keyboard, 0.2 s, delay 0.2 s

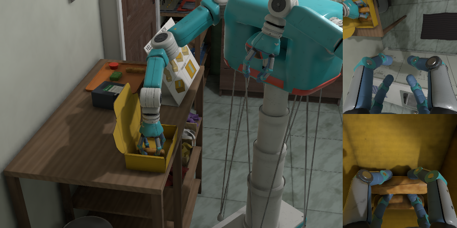R -90 931 1321, -2 99 -11, 56 -8 -83, 39, tips 0 -26 122, 26 0 122, 0 26 122, -26 0 122. L 234 561 1181, -33 94 -11, 81 34 48, 38, tips 0 26 123, 26 0 123, 0 -25 123, -26 0 123. Base. Camera 953, -1 51 86, 100 2 0

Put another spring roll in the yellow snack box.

R> r33 w1 z8 thumb 0 -1 0 index 1 0 0 middle 0 1 0 ring -1 0 0
